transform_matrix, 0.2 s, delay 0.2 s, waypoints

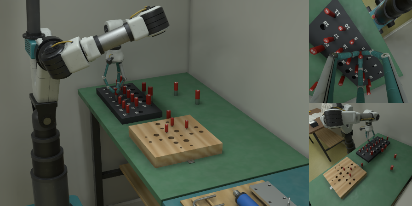R 352 45 942, 0 0 -100, -39 92 0, 8, tips 0 -10 198, 9 5 199, -10 6 199. Base. Camera -356 -1986 1819, 37 84 -40, 91 -41 0
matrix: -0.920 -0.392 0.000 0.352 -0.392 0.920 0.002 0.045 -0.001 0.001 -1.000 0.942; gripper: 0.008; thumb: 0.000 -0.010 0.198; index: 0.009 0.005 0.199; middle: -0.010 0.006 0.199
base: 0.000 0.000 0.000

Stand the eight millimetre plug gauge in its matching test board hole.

matrix: -0.920 -0.392 -0.007 0.357 -0.392 0.920 -0.006 -0.008 0.008 -0.003 -1.000 1.014; gripper: 0.000; thumb: 0.000 0.002 0.194; index: -0.007 -0.004 0.192; middle: 0.007 -0.004 0.192
base: -0.001 0.000 0.000
